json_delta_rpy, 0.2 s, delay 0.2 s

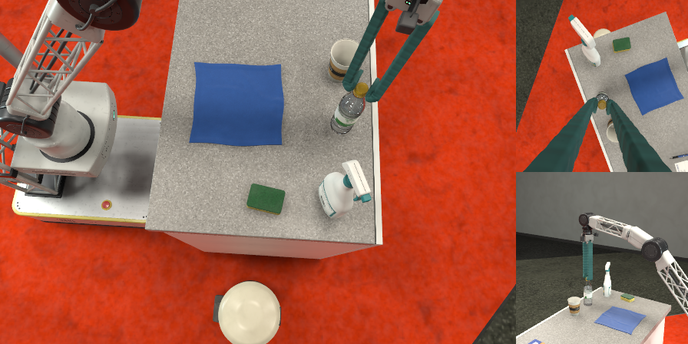R 1007 -10 231, 1 0 -100, -89 46 0, 29. Camera 778 -448 962, 0 28 -96, 100 6 1

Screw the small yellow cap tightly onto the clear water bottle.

{"arm": {"position": {"x": 0.2, "y": -0.3, "z": -0.2}, "rotation": {"roll": 0.1, "pitch": -0.1, "yaw": -16.4}, "grip": 0.10}}
